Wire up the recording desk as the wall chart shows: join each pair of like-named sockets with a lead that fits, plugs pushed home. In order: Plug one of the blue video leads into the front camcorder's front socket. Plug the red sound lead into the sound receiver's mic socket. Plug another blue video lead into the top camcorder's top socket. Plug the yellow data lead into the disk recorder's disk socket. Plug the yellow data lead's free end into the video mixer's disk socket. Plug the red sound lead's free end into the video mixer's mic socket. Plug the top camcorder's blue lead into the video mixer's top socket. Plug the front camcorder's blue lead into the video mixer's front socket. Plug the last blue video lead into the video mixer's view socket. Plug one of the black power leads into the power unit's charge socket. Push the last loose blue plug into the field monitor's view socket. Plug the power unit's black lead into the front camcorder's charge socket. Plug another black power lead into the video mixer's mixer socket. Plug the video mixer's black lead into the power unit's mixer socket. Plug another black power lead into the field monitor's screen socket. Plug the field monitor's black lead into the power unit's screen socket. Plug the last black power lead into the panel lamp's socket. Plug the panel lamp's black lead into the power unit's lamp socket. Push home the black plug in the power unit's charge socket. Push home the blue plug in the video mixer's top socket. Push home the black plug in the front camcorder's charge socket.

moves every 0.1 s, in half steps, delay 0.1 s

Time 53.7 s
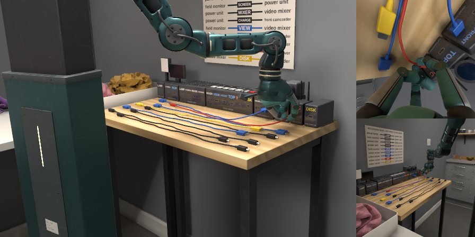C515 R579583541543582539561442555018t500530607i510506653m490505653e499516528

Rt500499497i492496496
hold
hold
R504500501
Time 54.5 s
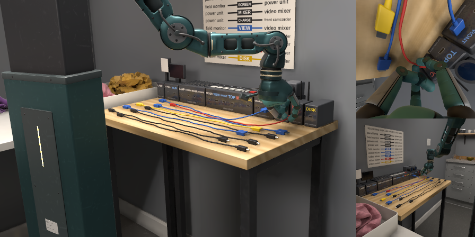C515 R579583541542582538561443555016t500529603i509505652m491505652e500515528

R518494513t500501502
R516494512t500500499i499499501
R513496512m502499500
R513496512500500497500i497498499
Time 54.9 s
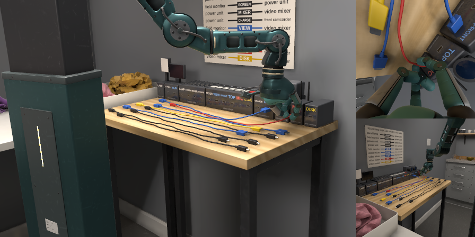C515 R581582542542582538562443555017t500529604i510506653m491505653e502514529

Ri496498498m503498499
hold
hold
R503500503
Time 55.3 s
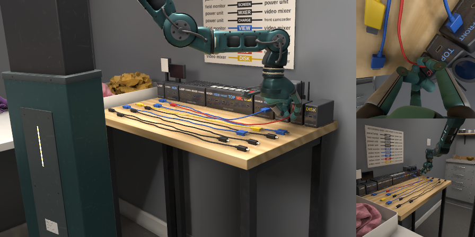C515 R581582542542582538561443555017t500529603i510506653m491505653e503513529

R497498497
R488490489501504499500
R479480481500510500500t500501502i498499498m501499497
R475478483500524500500t500499500i497499497
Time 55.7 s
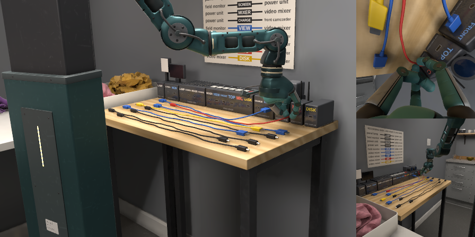C515 R580580541544582537562442553016t500529603i509505653m491505653e500515529

R478480489500538500500t500500499i500500499m500500498
R480486493500548500500i501501501m500500501
R483488495500554500500m500500501
R484490497500556500500t500500501
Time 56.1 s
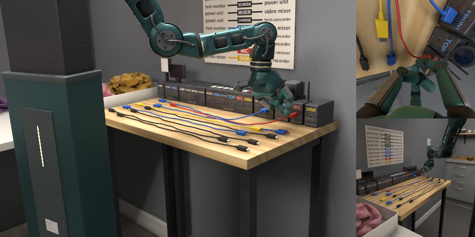C515 R576577538552582526573442537015t500529603i508505651m492505651e493520529

R484492497500554500500
R483496495500554500500t500500502
R483498495501556501500t500500502
R486500495503556500500t500501502
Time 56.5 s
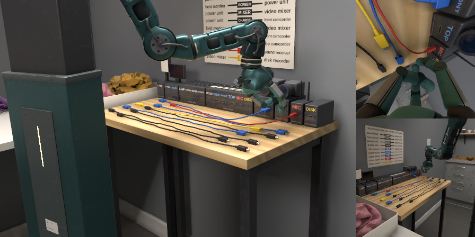C515 R572575537557582503582443505016t500529604i509505653m492505652e488522531

R486504495501554499500
R486508495500554500500t500500498
R490508496500554500500
R491510495500552500500t500499498
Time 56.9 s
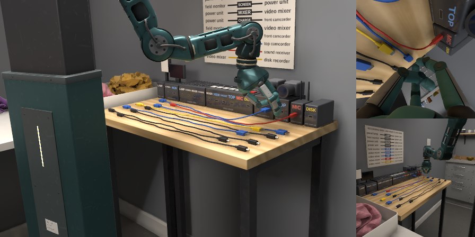C515 R569576535553582478575443468016t500529605i509505653m492505652e486523533

R493514496500546500500
R496516499500538500500
R499518501500530500500t500500501
R500518503500518500500
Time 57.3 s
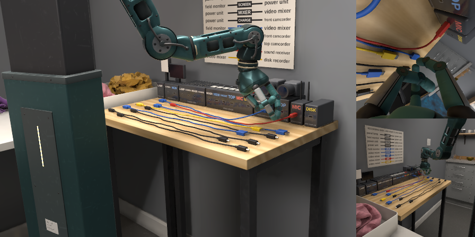C515 R567579534543582462562442446016t500529604i509505653m492505652e488522534

R500518503500508500500t500501502
R500512500t500501502
hold
Rt500499498
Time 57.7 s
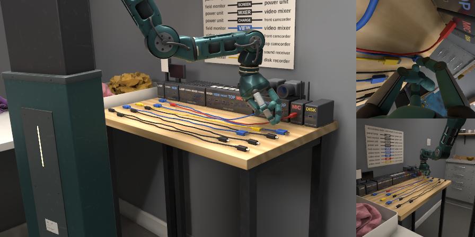C515 R567582534541582459558442443016t500530606i509505653m492505652e489521535

hold
Ri507504500m493504500
hold
Ri507504499m493504500
Rt500500501i507504500m492505501
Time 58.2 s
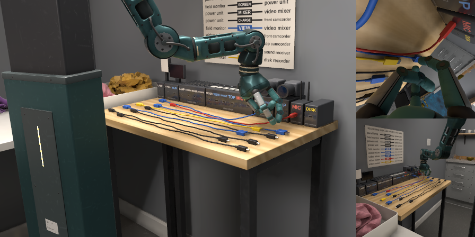C515 R567582534541582460558442443023t500529604i514508652m486508652e489521535

hold
Rt500501502
Rt500501502
hold
hold
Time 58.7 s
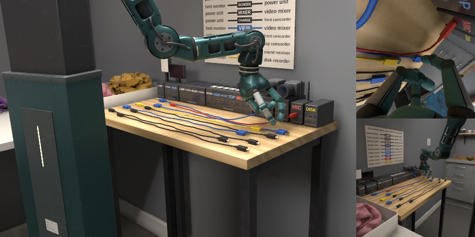C515 R567582534541582460558442443033t500529606i520511652m480512653e489521535

hold
R496514499503504500500
R494528498503506500500
R496530496
R500524497
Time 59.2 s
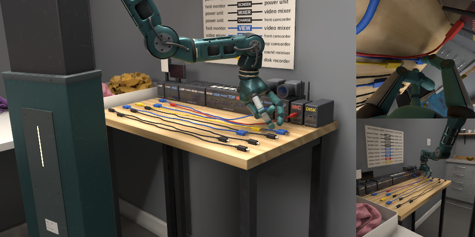C515 R566586534540582459557443441034t500530606i520511652m479512653e489521535

R505514494
R508506491
R511502488
R511500491
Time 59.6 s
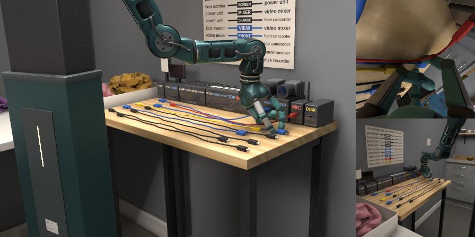C515 R568588532540582459557443441034t500530606i520511652m480512653e490521534

R508500494
R503500497m500500499
hold
hold
Ri496497500m505497500
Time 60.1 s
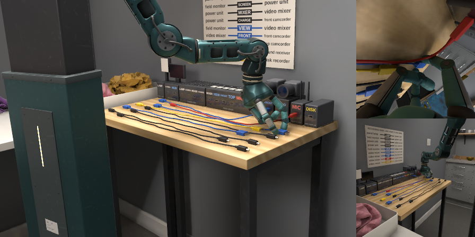C515 R569588531540582459557443441034t500530606i520511652m480512652e491520534

Rm505497501
hold
Ri494497499m504498500
Ri492496498m505497499
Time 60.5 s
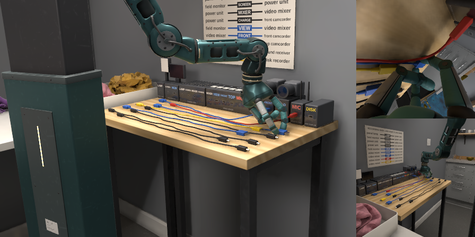C515 R569588531540582459557443441030t500530606i518510653m483510653e491520534

Ri491495497m507496498
Ri490494496m509495497
Ri489494495m510494496
Rm511493494
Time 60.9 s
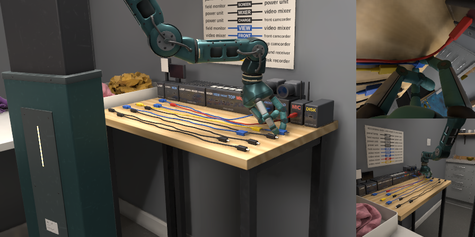C515 R569588531540582459557443441028t500530606i516509653m483510654e491520534

Ri489494494m513493493
Ri490494494
Ri491495494m513492493
R500500500
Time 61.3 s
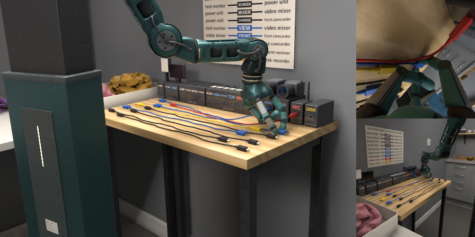C515 R569588531540582459557443441028t500530606i516509653m484510653e491520534

R500486500
R500468500500494500500
R497460500500480500500
R494462500500466500500
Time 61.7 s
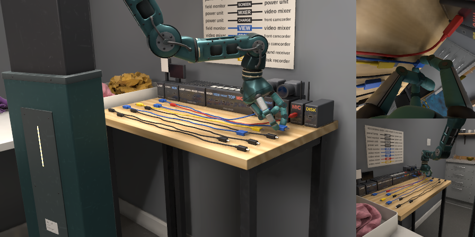C515 R569584531542582461559443443028t500530606i517510652m485509652e490521534

R488468505500456500500
R484474512501450499500
R481482518501446499500
R480488520500444500500
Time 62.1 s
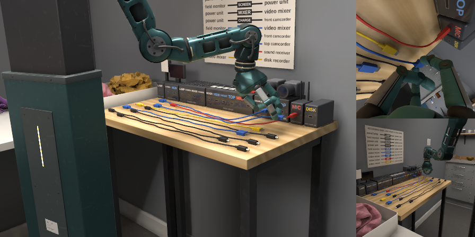C515 R566577533553582478574443465028t500530606i517510652m485509652e485523532

R480492520500444500500
R480494520501446499500
R484496521501446499500
R489500522500446500500
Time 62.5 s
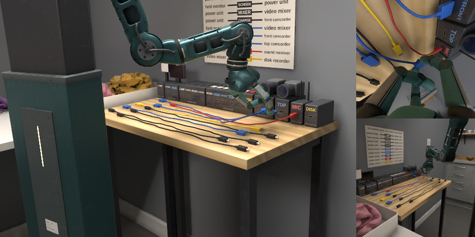C515 R563576538557582498582443493028t500530606i517510652m485509652e479526531

R499504523500446500500
R507510522500444500500
R518512522501446499500
R524514518503452500500
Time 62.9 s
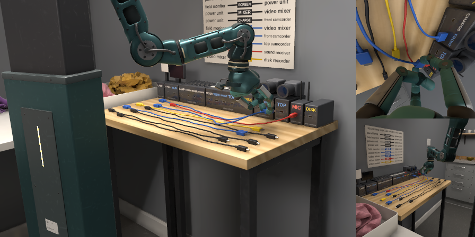C515 R562577544553582524576442529028t500530606i517510652m485509652e479525530

R524514516501458501500
R521512516500466500500
R521510516500478500500
R518508516500488500500
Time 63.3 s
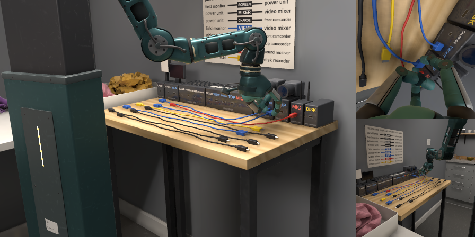C515 R567580547544581539565442549028t500530606i517510652m485509652e487523530

R515504513
R512502511
hold
hold
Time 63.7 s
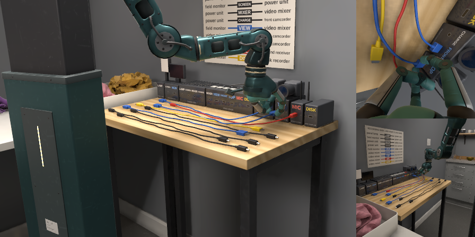C515 R570581550542581540563442551028t500530606i517510652m485509652e491521531

hold
R500500500
R501500501499498499500
R504500501494492495500
R506500502490486491500
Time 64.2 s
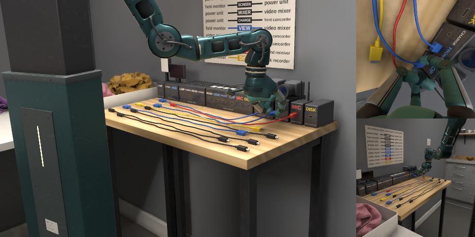C515 R570581550542581540563442551028t500530606i517510652m485509652e491520531

R506502505492488491500
R506502505
R503500503
hold
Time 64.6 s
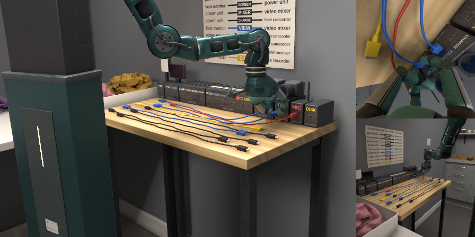C515 R571581551544581539556441559028t500530606i517510652m485509652e491521532

hold
hold
R500500500497502500500
R501498501494502500500
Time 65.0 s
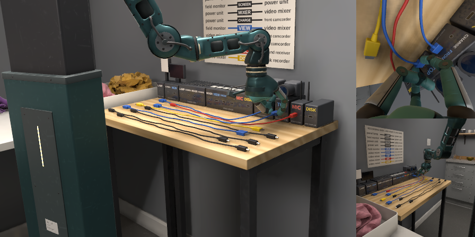C515 R572581551544581539556441559028t500530606i517510652m485509652e491521532

R503498503
R504500504
R504500504
R506500505
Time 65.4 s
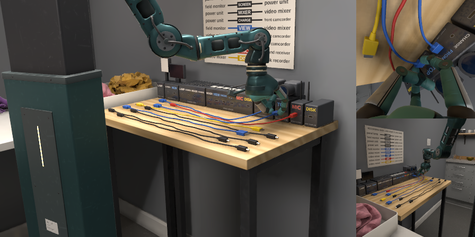C515 R572581551544582537557443560028t500530606i517510652m485509652e491520533

R506500505
R506500505
R506500505
hold
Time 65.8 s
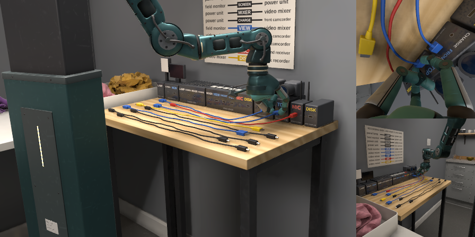C515 R573581552544582537557443560028t500530606i518510652m485508652e493520533

hold
hold
Ri502501500m494503500
Ri504502500m492504499
Ri505503500
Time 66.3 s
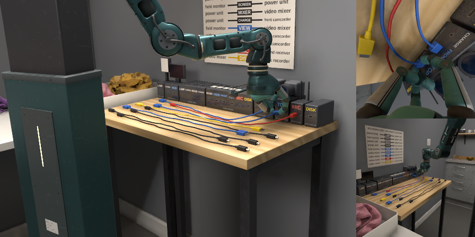C515 R573581552544582537557443560028t500530606i518510652m485509652e493519533

Rm494504500
Ri501500500m499501501
Ri498499500m501499501
hold
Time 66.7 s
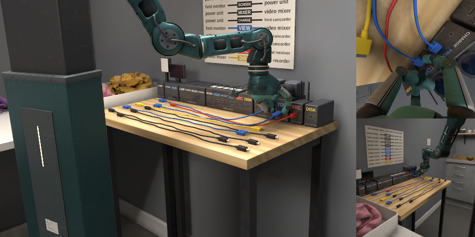C515 R574581553544582537557443560037t500530606i522513652m477513651e493519533

Rm502499501
hold
hold
R488502492503504503500
R477506487504506504500
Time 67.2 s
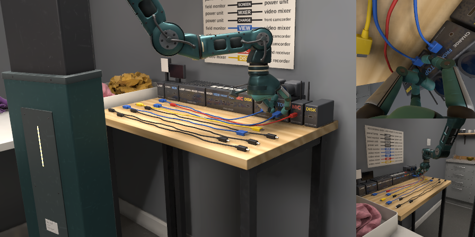C515 R574581553544582537557443560034t500530606i520512652m480512653e493519533

R475512489506506505500
R483516493504504504500
R491512495
hold
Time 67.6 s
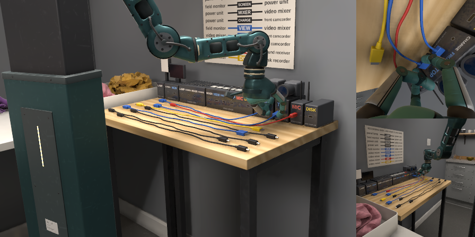C515 R569583550543582538561443555034t500530606i520512652m480512653e490521532

hold
hold
Ri493496501m507496501
hold
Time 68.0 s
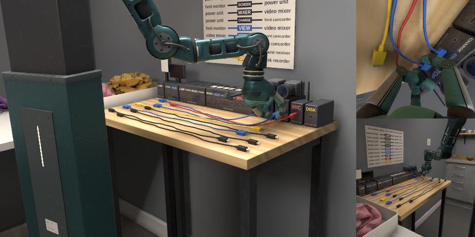C515 R569584550543582538561443555034t500530606i520512652m480512653e490521532

Ri492496500m508495500
Ri494497499m506497499
hold
hold
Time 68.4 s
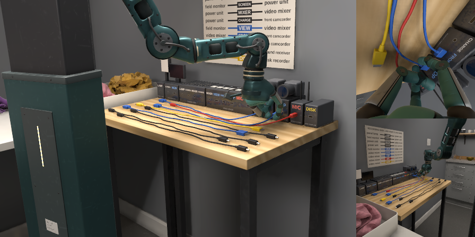C515 R569584550543582538561443555021t500530606i512507653m488507653e490521532

hold
hold
Rt500500499
Rt500499498
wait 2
R503500500t500500501
R507502501
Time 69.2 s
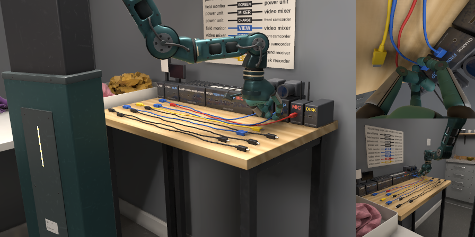C515 R569584550543582538561443555019t500529604i511506652m489506653e490521532

R509500502t500501502
R510498504
R507494504t500500498
R504492504
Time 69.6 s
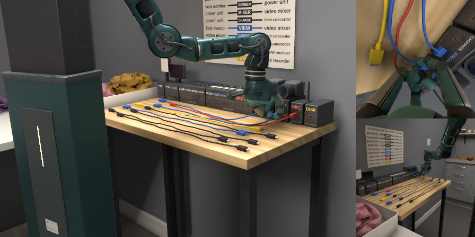C515 R571584550543582538561443555019t500529607i511506652m490506653e491520532

R507490507
R510492509
R513490512501500499500m499501500
R516490515t500500501i500500501m498501500
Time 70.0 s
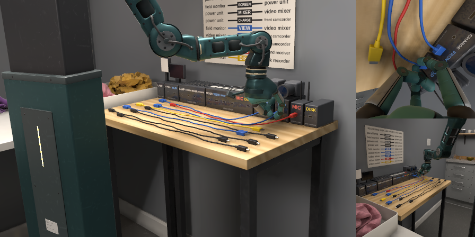C515 R571583551542582538561443555018t500529604i510506652m490506652e492520532

R518492516
R518494513
R515496510
hold
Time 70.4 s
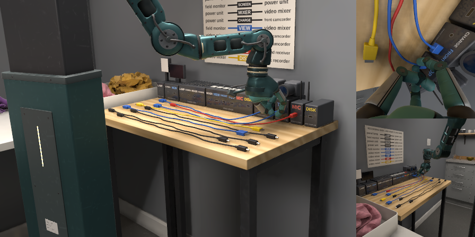C515 R572582552542583538562444555018t500529605i509505652m490506652e493519533

hold
hold
R504498504
R497498497
